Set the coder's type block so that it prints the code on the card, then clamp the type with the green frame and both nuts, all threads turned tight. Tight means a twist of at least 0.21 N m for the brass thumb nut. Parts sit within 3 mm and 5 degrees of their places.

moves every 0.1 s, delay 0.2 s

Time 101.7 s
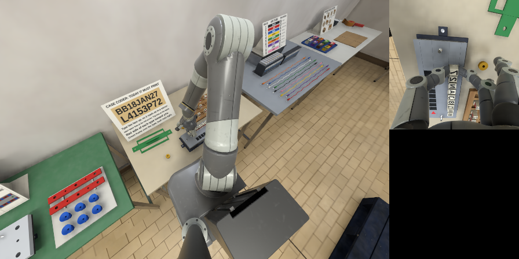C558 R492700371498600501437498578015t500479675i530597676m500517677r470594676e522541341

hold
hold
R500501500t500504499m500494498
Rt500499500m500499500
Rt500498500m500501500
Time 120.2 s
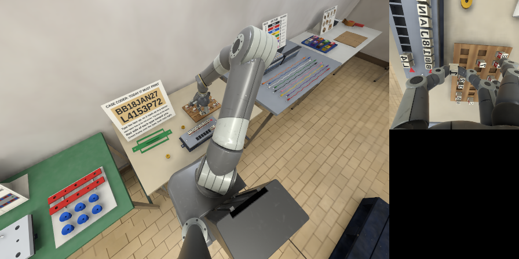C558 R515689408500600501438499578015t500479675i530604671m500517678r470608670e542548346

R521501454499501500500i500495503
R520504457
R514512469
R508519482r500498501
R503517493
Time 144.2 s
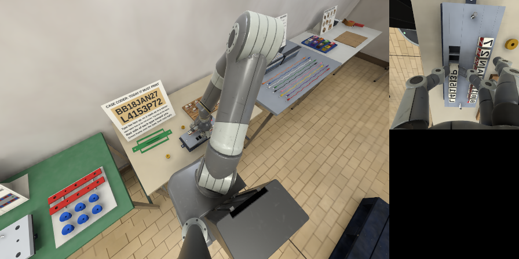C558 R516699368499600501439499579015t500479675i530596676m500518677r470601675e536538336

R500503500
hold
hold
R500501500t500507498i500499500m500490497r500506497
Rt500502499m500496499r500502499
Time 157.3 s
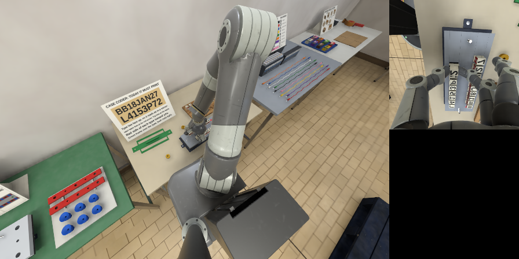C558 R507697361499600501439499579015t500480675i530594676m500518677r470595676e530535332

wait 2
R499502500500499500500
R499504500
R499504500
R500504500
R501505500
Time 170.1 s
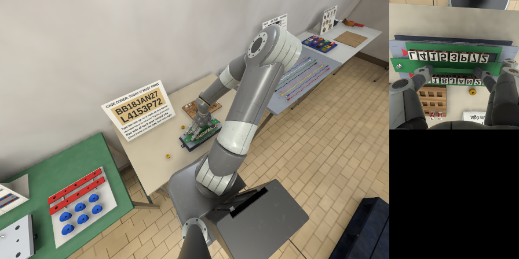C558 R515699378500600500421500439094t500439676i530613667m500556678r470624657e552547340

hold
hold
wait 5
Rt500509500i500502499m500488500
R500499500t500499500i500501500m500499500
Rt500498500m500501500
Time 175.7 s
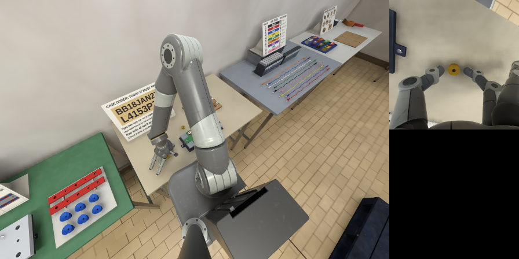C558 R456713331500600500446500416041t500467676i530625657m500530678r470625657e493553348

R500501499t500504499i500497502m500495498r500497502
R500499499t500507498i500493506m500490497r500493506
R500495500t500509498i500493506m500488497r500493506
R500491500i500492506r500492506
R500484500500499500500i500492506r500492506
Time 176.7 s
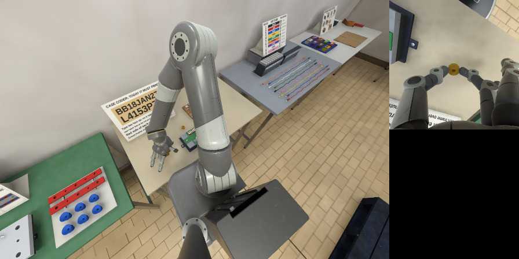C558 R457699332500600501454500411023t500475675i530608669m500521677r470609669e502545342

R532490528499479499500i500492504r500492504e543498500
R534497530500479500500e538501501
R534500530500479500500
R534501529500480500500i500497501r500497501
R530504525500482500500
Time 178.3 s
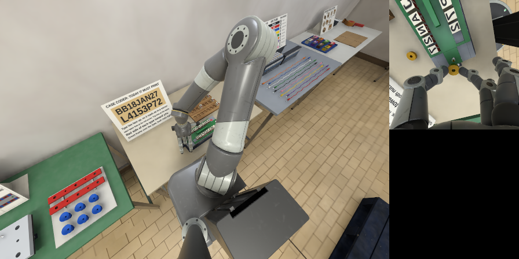C558 R485694356500600500520500402023t500475675i530595676m500521678r470595676e537543341

R505501501
R505502501
R505503501
R505503502
R504503501
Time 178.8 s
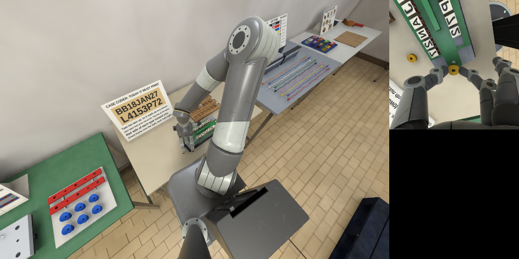C558 R487695357500600500521500402023t500475675i530595676m500521678r470595676e539543341

R501503500
R500504500
R500505500
R500505500
R500504500
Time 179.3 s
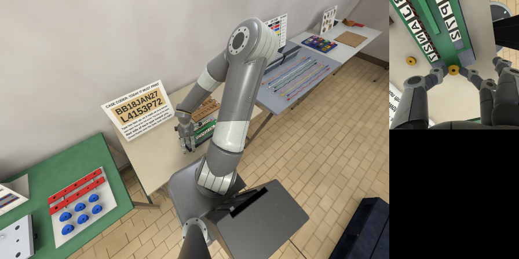C558 R488697357500600500521500402023t500475675i530595676m500521678r470595676e539544343

R500503500
hold
hold
R499502499500522500500e480492495
R499502499500544500500e467486491
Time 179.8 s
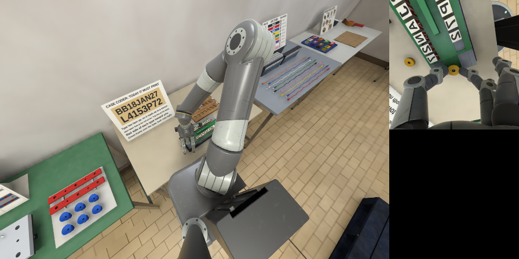C558 R489699357500600500521500402023t500475675i530595676m500521678r470595676e538545344

R499501500500551500500
R499501500500551500500
R499501500500552500500
R499501500500553500500
R499501500500554500500
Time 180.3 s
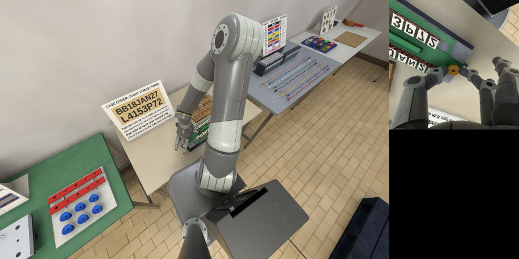C558 R488699357500600500451500413023t500475675i530595676m500521678r470595676e527541340

R500501500499554500500
R500501500499554500500
R500501500500554500500
R500501500500553500500
R500501500500553500500
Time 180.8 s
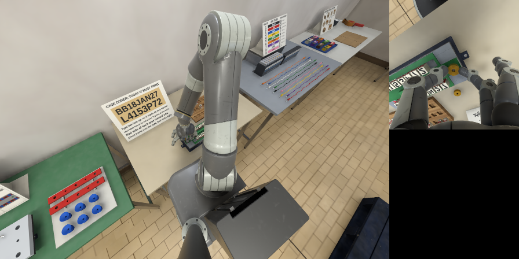C558 R488699357500600500401500488023t500475675i530595676m500520678r470595676e518538337

R500501500500554500500
R500501499500554500500
R500501499500553500500
R500501499500552500500
R500501499500535500500
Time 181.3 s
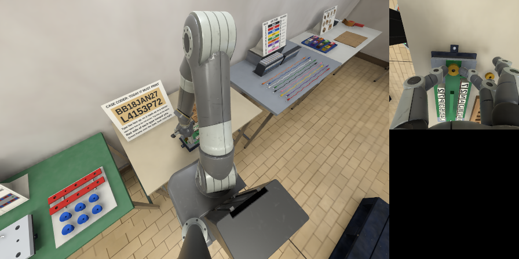C558 R488699358500600500448500585023t500475675i530595676m500521678r470595676e509537333

R500501499500513500500
Rm500489496
hold
R500500500
hold
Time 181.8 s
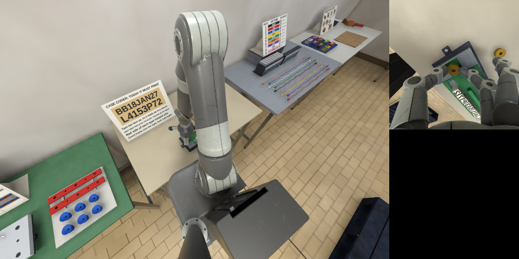C558 R489699358500600500496500600023t500475675i530595676m500521678r470595676e505536332

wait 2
Rt500506499
R499501499500496500500t500503499m500495498
R499501499500488500500t500499500m500501500
R499501499500469500500t500498500m500501500
R499501499500452500500t500497500m500502500
R500501500500445500500t500496500m500503500
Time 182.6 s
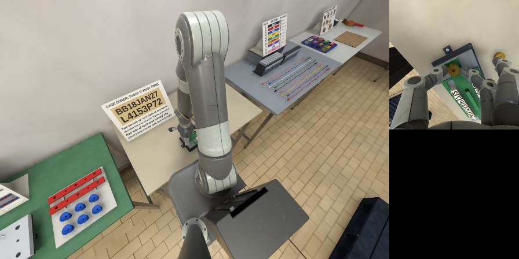C558 R489699357500600500481500598025t500474676i530595676m500522678r470595676e506536332

R500500500500444500500
R500500500500444500500i500504498m500503500r500504498
R500500500500444500500i500515492r500515492
R500500500500444500500i500520488m500502500r500520488
R500500499500444500500i500519488r500519488
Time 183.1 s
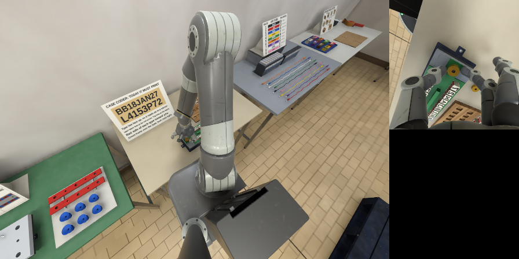C558 R488700357500600500405500530033t500470676i530597675m500526678r470597675e513537335

R500500499500445500500i500515489r500515489
R501500500500445500500i500510493
R500500500500446500500i500507495r500506495e521506508
R500500500500447500500r500504497
R501500500500448500500i500501499
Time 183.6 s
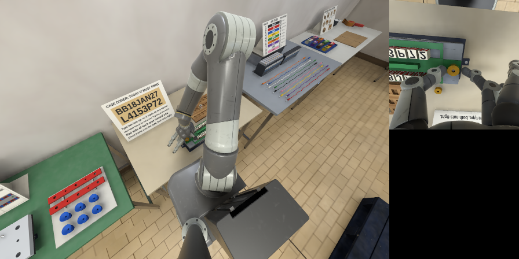C558 R488700357500600500422500437035t500470676i530621660m500528678r470621660e522539339

R500500499500449500500i500501499
R500500500500450500500i500502498
R501500500500451500500
R500500500500461500500
R500500500500481500500
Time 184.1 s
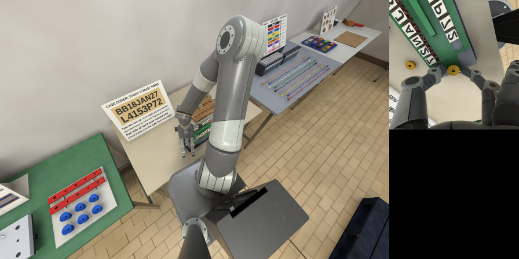C558 R489700357500600500523500403035t500470676i530623659m500528678r470625657e531543342

Ri500503497
hold
hold
R500500500500502500500t500504500i500502498m500495500
R500500500500503500500
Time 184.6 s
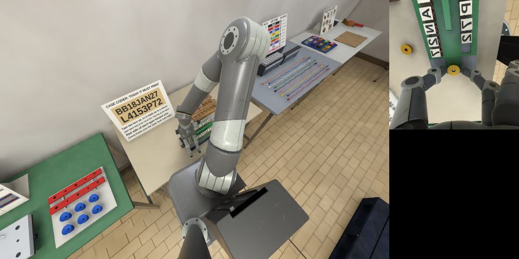C558 R489700357500600500548500412035t500470676i530623659m500528678r470625657e534544343

R500500500500503500500t500504500
R500500500500504500500t500500501m500499500
R500500500500505500500t500509497i500501499m500487495r500498502
R500500500500509500500t500518493i500498502m500473488r500494505
R500500500500525500500t500524490i500494505m500465483r500491508
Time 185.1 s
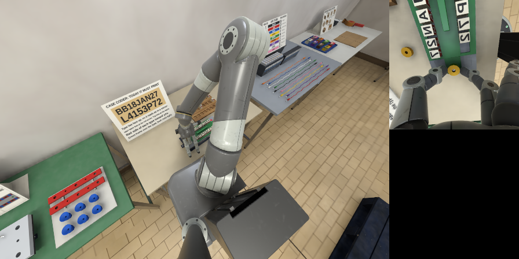C558 R489700357500600500542500409028t500472676i530622660m500523678r470625657e533544343

R500499500500541500500i500492506m500468485r500492507
R500499500500548500500t500523491i500491506m500467485r500492506e491495496
R500499500500550500500t500522491i500493505m500468485r500492506
R500499500500551500500i500492505m500469486r500494504
R500499500500552500500t500521492i500492505m500470486
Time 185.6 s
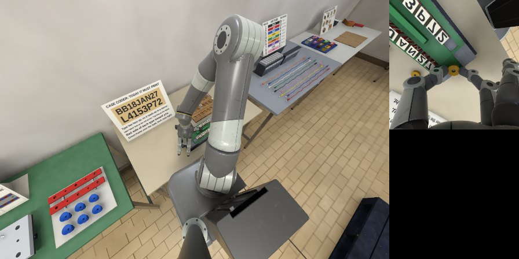C558 R488700357500600500477500403022t500475675i530611668m500520677r470612667e529542342

R500499499500554500500t500520492m500471487
R500499499500555500500i500495503r500502499
R500499499500555500500t500519493i500496502m500472488
R500499500500556500500
R500499500499556500500
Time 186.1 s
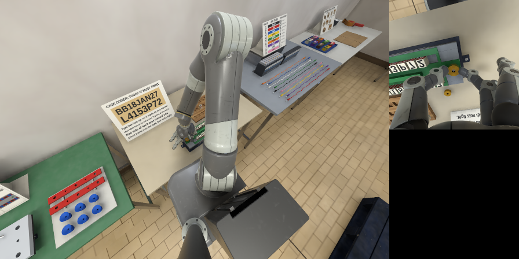C558 R488700357500600500404500471022t500475675i530602673m500520677r470605672e520539338

R500499499499556500500i500497501
R500500499500556500500m500473488
R500500499500555500500t500518493i500497501
R500499499500555500500i500497501m500474489
R500500499500555500500t500517494
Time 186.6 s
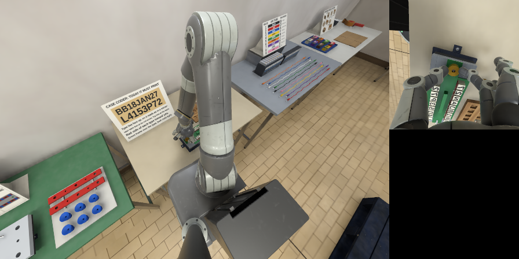C558 R488700357500600500430500572022t500475675i530597675m500520677r470607671e511537335

R499500499500545500500
R499499499500522500500
hold
hold
R499500499500494500500t500513496m500480492
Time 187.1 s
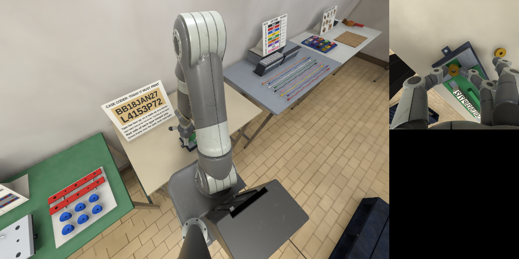C558 R489700357500600500498500600022t500475675i530595676m500520677r470607671e505537332

R499500499500486500500t500505499m500492498r500501500
R499500499500468500500t500499500m500501500
R499500499500450499500t500498500m500502500e516502507
R499500499499443499500t500497500m500503500r500500501
R500500500499443500500r500498501
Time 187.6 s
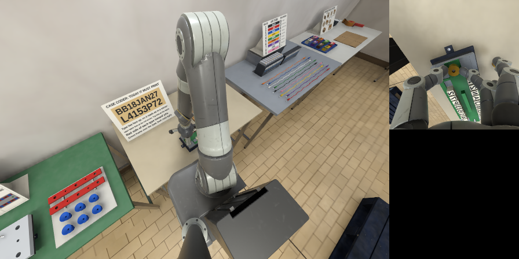C558 R488700357500600501463499593025t500474675i530595676m500523678r470607671e506537333

R500500500500444501500t500498499r500499501
R500500500500444500500t500499500i500507497m500502500r500504498
R500500499500444500500i500518490m500503500r500511492
R500500500500444500500i500519489r500508494
R501500500500444500500i500514491r500506495
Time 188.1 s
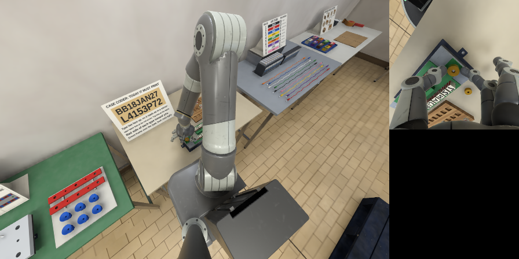C558 R488700357500600500400500508031t500471675i530598675m500525678r470607671e516538337

R500500500500445500500t500499500i500510493r500513490
R500500499500447500500i500509493m500501500r500513490
R500500500500449500500i500507494r500511491
R500500500500449500500i500505496r500506495
R501500500500449500500i500503497r500505496
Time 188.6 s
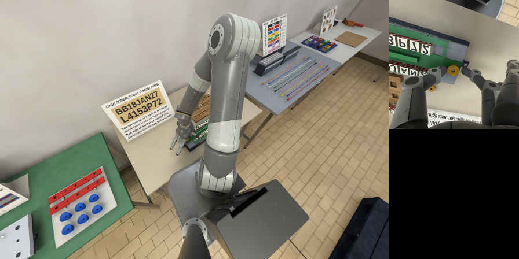C558 R488700357500600500445500417034t500470675i530620661m500528678r470619662e526541340

R501500500500450500500i500502498
R500500500500451500500
R500500500500459500500r500501499e515507505
R500500500500479500500r500502498
hold
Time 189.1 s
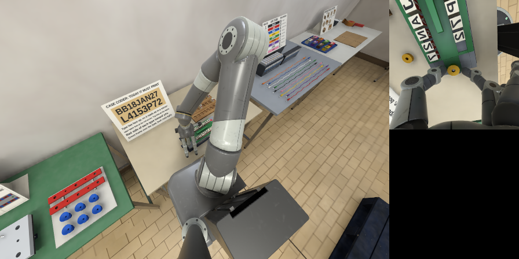C558 R489700357500600500538500407035t500470675i530624657m500528678r470623658e533544343

hold
R500500500500502500500t500502500m500498500r500502498
R500500500500503500500t500504500m500495500
R500500500500504500500
R500500500500504500500t500504500m500495500
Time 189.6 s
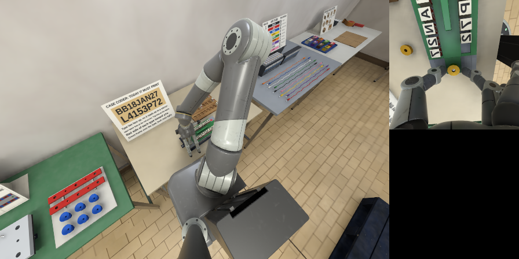C558 R489700357500600500546500411033t500471675i530624657m500527678r470622659e536545344

R500500500500505500500t500501500m500498499
R500500500500509500500t500509497i500497503m500486495r500500499
R500500500500525500500t500518493i500494505m500473488r500497503
R500499500500541500500t500524490i500493506m500466483r500493505e493496497
R500499500500547500500t500522491i500492506m500468485r500493505
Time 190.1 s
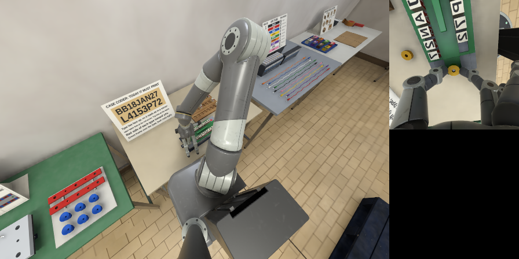C558 R488700357500600500532500405024t500474675i530623658m500521677r470620661e535545344

R500499500500549500500t500522491i500492506r500492506
R500499500500549500500i500492506m500469486r500492505
R500499499500550500500t500521492i500492505m500470486r500492505
R500499499500551500500t500520492i500492505m500471487r500494504e487495494
R500499499500552500500i500492505m500472487r500493504
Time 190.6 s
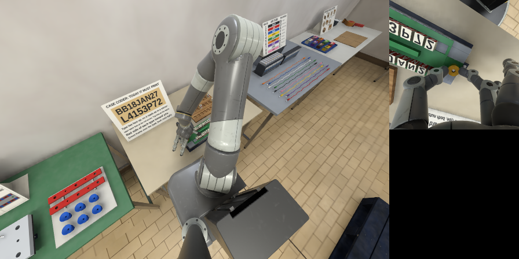C558 R488700357500600500443500418021t500475675i530611667m500520677r470609669e529542342

R500499499500553500500t500520493i500492505m500472488
R500499499500554500500i500492504r500497502
R500499499500555500500i500494503r500497501
R499499499500555500500t500519493i500495502m500473488
R499500499499556500500t500518493i500496502m500474488r500499500
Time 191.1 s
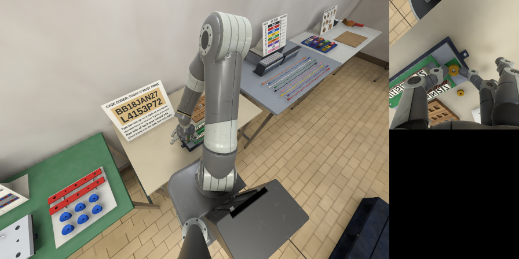C558 R488700357500600500400500508022t500475675i530599674m500520677r470601674e520539338

R499500499499556500500m500475489r500497501e487498495
R499499499500556500500t500517494m500476490r500496502
R499499499500556500500
R499500499500550500500
R499500499500529500500t500516494m500476490
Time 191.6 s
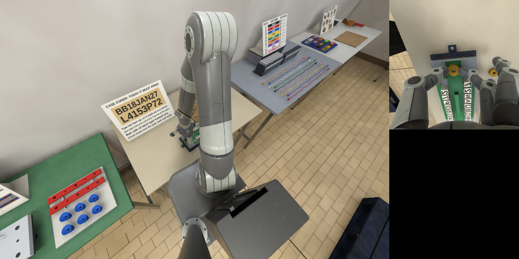C558 R488700357500600500461500592022t500475675i530595676m500520677r470596676e511537335

Rm500477490
hold
hold
R498499499500494500500t500511496m500484494
R498499499500486500500t500503499m500495499
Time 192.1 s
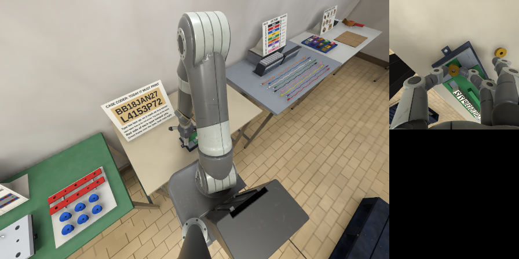C558 R489700357500600500497500600022t500475675i530594677m500520677r470595677e507537333

R498500499500469500500t500499500m500501500
R498500499499451500500t500498500m500502500
R499500499499444500500t500497500m500503500e519503509
R500500500500443500500t500497500
R500500500500443500500
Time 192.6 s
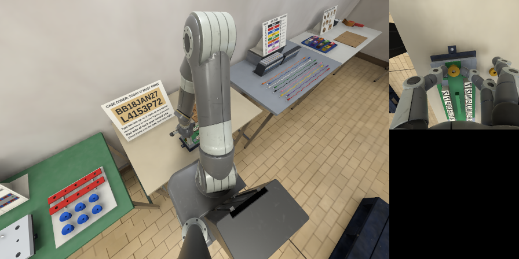C558 R488700357500600500444500583027t500473675i530594677m500524678r470595677e510537334

R500500499500444500500i500507497m500502500r500507497
R500500500500444500500i500517491m500503500r500517491e520505508
R500500500500444500500i500517490r500517490
R500500500500445500500i500513491r500512492
R500500499500447500500i500511492r500510492
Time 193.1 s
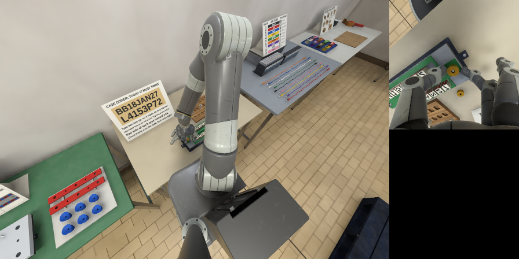C558 R488700357500600500401500486033t500471675i530605671m500526678r470606671e520539339

R501500500500448500500t500499500i500510492r500510492
R501500500500449500500i500507495
R501500500500450500500i500505496r500505496
R500500500500451500500i500504497r500504497
R500500500500452500500e517508506
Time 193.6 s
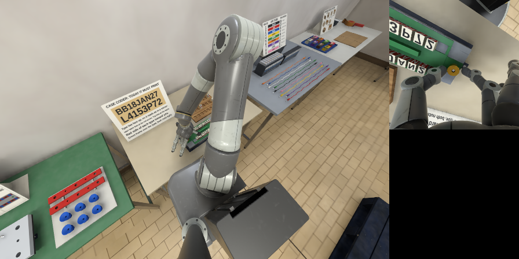C558 R488700357500600500461500408034t500470676i530621660m500528678r470621660e529542342

R500500500500452500500i500502498
R501500500500457500500r500501499e513506504
R500500500500475500500
R500500500500493500500
hold
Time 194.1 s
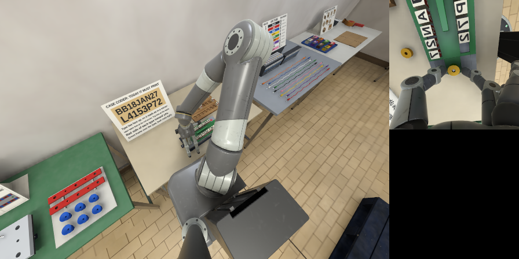C558 R489700357500600500545500411035t500470676i530624657m500528678r470624657e537546345

hold
R500500500500502500500t500504500m500496500
R500500500500503500500
R500500500500503500500t500504500m500496500
R500500500500504500500t500504500m500496500
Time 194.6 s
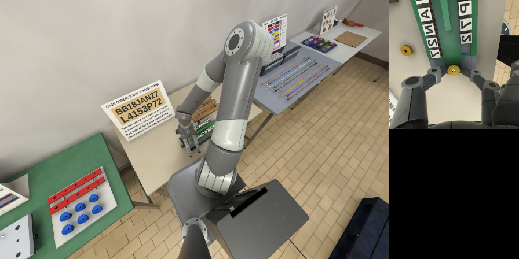C558 R489700357500600500546500411032t500471675i530624657m500526678r470625657e537546345

R500500499500505500500t500504499i500499501m500493498r500499501
R500500499500509500500t500513495i500495505m500479492r500494505
R500500499500525500500t500522491i500493506m500468484r500493506e485492494
R500500500500541500500i500493506m500469485r500493506
R499499500500548500500t500522491i500492506m500470486r500492506
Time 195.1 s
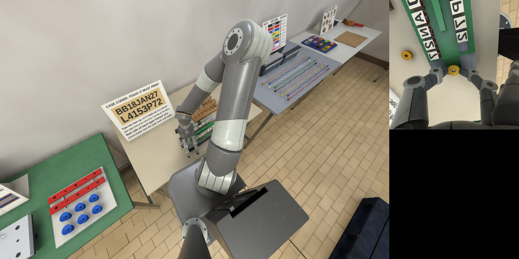C558 R488700357500600500531500405023t500474675i530622659m500520677r470622659e536546345

R500499500500550500500t500522492i500492506r500492506
R500499500500551500500i500492506m500471487r500492506
R500499499500551500500t500521492i500492505r500492505
R500499499500551500500t500520492i500492505m500471487r500492505
R500499499500553500500t500520493m500472488
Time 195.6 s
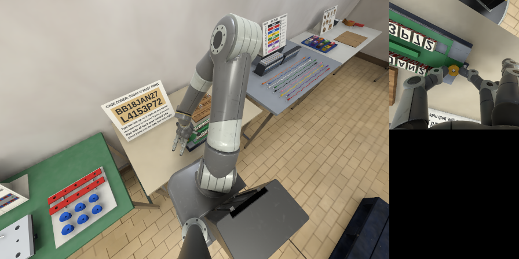C558 R488700357500600500441500419022t500475675i530611668m500520677r470611668e527541341

R500499499500555500500t500519493i500494503m500473488r500494504
R499499499500556500500
R499499499500556500500i500496502m500474489r500497502
R499499499500555500500i500495502r500500499
R499499499499555500500
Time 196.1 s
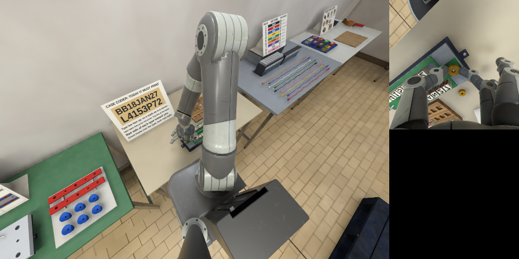C558 R488700357500600500401500512022t500475675i530601674m500520677r470601674e517538337

R499499499499556500500t500518493i500496502m500475489r500500499
R500500499500556500500i500497501r500496502
R499500499500556500500m500475490r500494503
R499499499500547500500
R499499500500524500500
